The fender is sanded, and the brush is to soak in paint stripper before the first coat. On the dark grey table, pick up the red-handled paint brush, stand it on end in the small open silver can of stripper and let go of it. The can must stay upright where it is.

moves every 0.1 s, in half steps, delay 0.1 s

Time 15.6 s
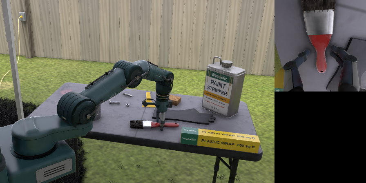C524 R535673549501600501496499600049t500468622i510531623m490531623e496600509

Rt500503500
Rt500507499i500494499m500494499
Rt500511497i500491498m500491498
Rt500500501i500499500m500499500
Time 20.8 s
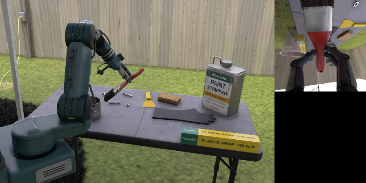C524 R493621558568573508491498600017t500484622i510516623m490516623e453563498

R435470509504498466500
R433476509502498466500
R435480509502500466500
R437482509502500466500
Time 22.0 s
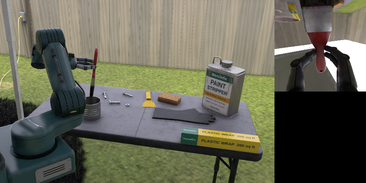C524 R454612565599508514486499599017t500484622i510516623m490516623e423576517

R470504505501500484500
R476506503501500486500
R484504499500500490500
R490502500
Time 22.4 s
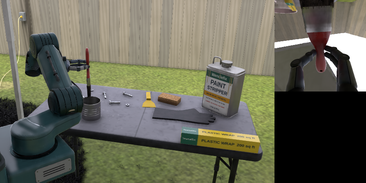C524 R448613567599496514486500599017t500484622i510516623m490516623e418580521

R496500498500500498500
hold
hold
hold
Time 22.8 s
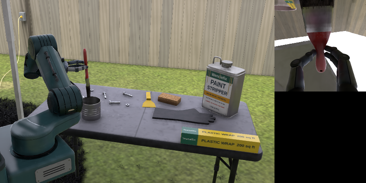C524 R447614567599495514486500599017t500484622i510516623m490516623e417580521

hold
R502498498
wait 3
R500500496
R498502496
R498506496502498498500
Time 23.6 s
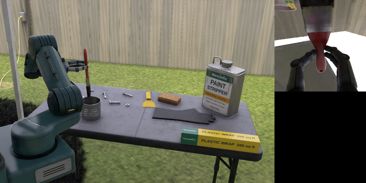C524 R448614567599495514486500599017t500484622i510516623m490516623e417581521

R498510496
R498516496500498498500
R496520496500498498500
R496524496500498496500
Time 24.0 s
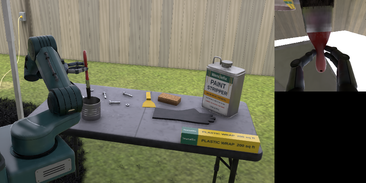C524 R447617567598493516484500599017t500484622i510516623m490516623e416583522

R494528494500498496500t500518492m500483493
R494532494502496496500
R494536494502496494500
R494538494500496494500
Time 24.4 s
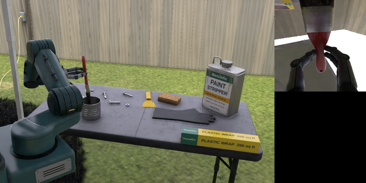C524 R446624566598489518482499598017t500484622i510516623m490515623e413588524

R492538494500498496500
R492538494500498496500
R494536496502496494500
R494532498
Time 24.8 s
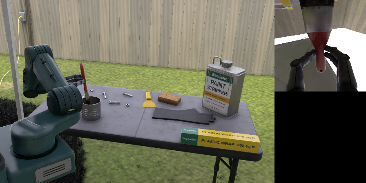C524 R444633565597485520480500598017t500484622i510516623m490515623e410594526

R494530498500496496500
R494526496500498496500
R496520496502498496500
R496516496
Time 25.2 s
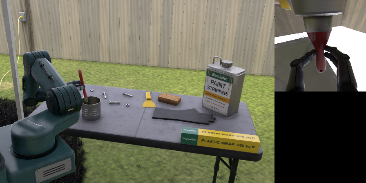C524 R443638565596482522478500598017t500484622i510516623m490515623e408600528

R498512496500498498500
R498508496
R498504498
R498502498
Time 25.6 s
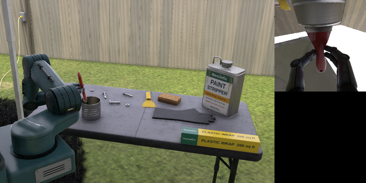C524 R443641565595481523477500597017t500484622i510516623m490515623e407602528

hold
hold
R502500498
hold
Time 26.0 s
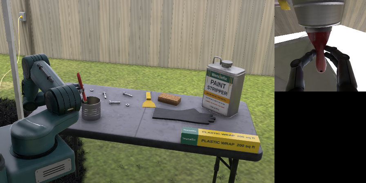C524 R442641565595481523477500597017t500484622i510516623m490515623e407602529

hold
hold
Rt500511496i500490496m500490496
Rt500502500i500498500m500498500
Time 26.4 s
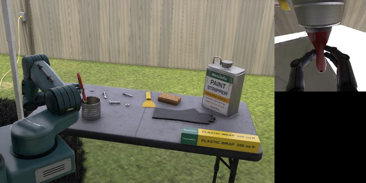C524 R442641565595481523477500597017t500484622i510516623m490516623e407602528

Rt500499500i500501500m500501500
Rt500498500i500503500m500503500
Rt500497499i500503499m500503499
Rt500494500i500506500m500507500
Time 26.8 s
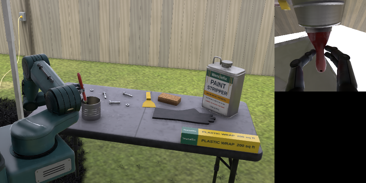C524 R443641565595481523477500597022t500482622i510518623m490518623e407602529

Rt500485500i500514500m500514500
Rt500483500i500517500m500517500
Rt500486500
hold
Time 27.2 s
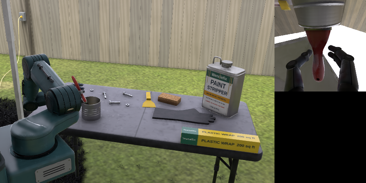C524 R443641565596481523477500597053t500466622i510533623m490533623e407602529

hold
hold
hold
hold
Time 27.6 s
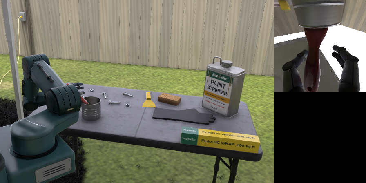C524 R443641565596481523477500597059t500463622i510536623m490536623e407602528

hold
hold
hold
hold
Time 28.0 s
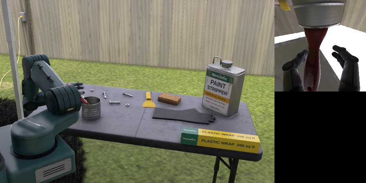C524 R443641565596481523477500597059t500463622i510536623m490536623e407602528

hold
hold
hold
hold
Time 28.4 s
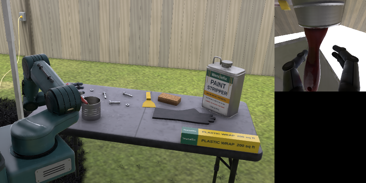C524 R443641565596481523477500597059t500463622i510536623m490536623e407602528

hold
hold
R498500496500498500500
R498504494500496500500t500501500i500499500m500499500
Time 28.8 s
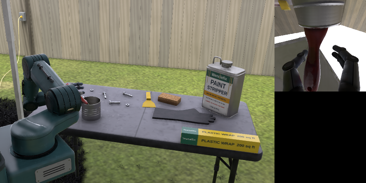C524 R442641565595481523476500597059t500463622i510536623m490536623e407602528

R496508492500492498500t500506500i500495500m500495500
R493512488502490498500t500504500i500497500m500497500
R489516485502488498500t500504500i500497500m500497500
R489518483502486498500t500510498i500492499m500492499
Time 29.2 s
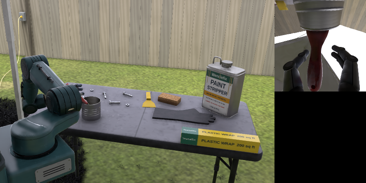C524 R441643563594480528471500596052t500467622i510534623m490533623e405603527

R491516484500486498500t500502500i500498500m500498500
R493512486500488498500t500508499i500493499m500493499
R494508490500492498500t500498501i500499501m500500501
R496506494500494498500
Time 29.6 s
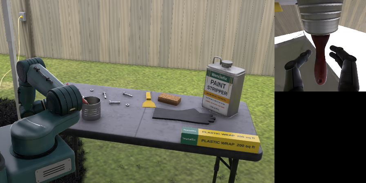C524 R439647560590478538461500592040t500473621i510528622m490528622e402605524

Rt500497501
hold
R500498498
hold
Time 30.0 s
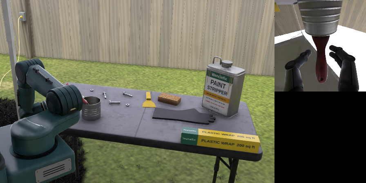C524 R439647560589477539460500592044t500470622i510529623m490529623e402606524

Rt500503500i500497500m500496500
R498498498t500505499i500496499m500496499
R498498500t500503500i500496500m500496500
R498498500t500505500i500495500m500495500
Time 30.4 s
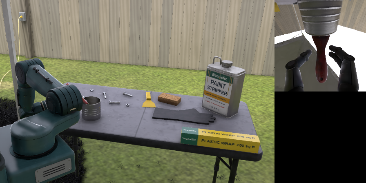C524 R438647560589477539460500592039t500473622i510526623m490526623e402606524

Rt500504500i500495500m500495500
Rt500505500i500495500m500495500
Rt500505500i500495500m500495500
Rt500505500i500495500m500495500
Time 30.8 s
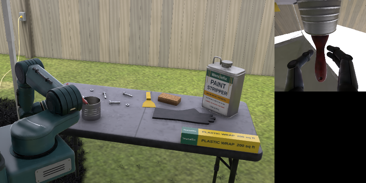C524 R438647561589477539460500592029t500478622i510521623m490521623e402606524

Rt500505500i500495500m500495500
Rt500505500i500495500m500495500
Rt500505500i500495500m500495500
Rt500501500i500499500m500499500
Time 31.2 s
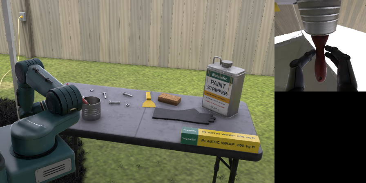C524 R438647561589477539460500592020t500482622i510517624m490517623e402606524

Rt500507497i500494498m500495498
Rt500513494i500490496m500490496
Rt500516493i500487495m500488495
hold
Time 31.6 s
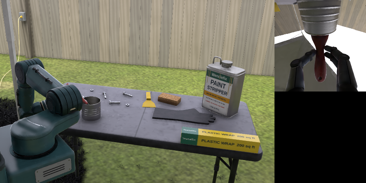C524 R438647561589477539460500592018t500484622i510516623m490516623e402606524

Rt500515494m500488496
hold
hold
hold
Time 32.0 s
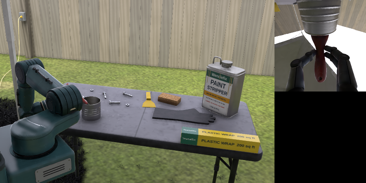C524 R438647561589477539460500592017t500484622i510516623m490515623e402606524

R500498498500500502500
R500496498
R500492498498500504500
R500488498498500508500
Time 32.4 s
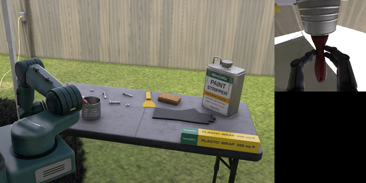C524 R438646561590479539460500592017t500484622i510516623m490515623e402604524

R500486498495500512500
R500484500495500512500
R504482500493502514500
R506482500493502518500
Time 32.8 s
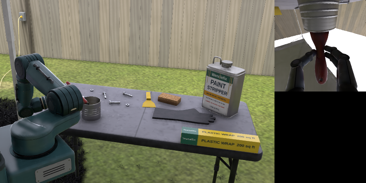C524 R438644561591487540460500592016t500484622i510515623m490515623e404597521

R508480500491500520500
R510480502491500520500
R510484502491500522500
R510486502493500522500
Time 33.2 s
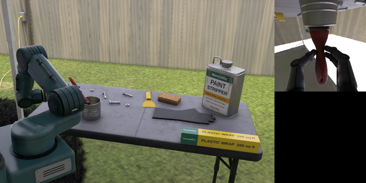C524 R440641562592503539461500592016t500484622i510515623m490515623e409587518

R510486502493500520500
R512488503491500520500
R512490503491500520500
R512492503493502520500
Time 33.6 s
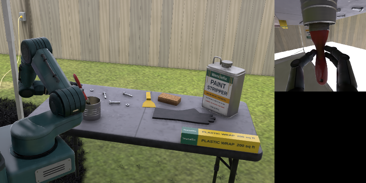C524 R442638563590522539460500592016t500485622i510515623m490515623e415580515

R512492503493502518500
R510492502493500514500
R508494500495500512500
R506496500498500510500
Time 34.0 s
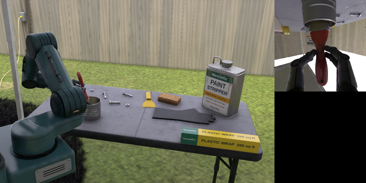C524 R444638564587532537461500592016t500485622i510515623m490514623e420575513

R506498500498500506500
R504498500
hold
hold
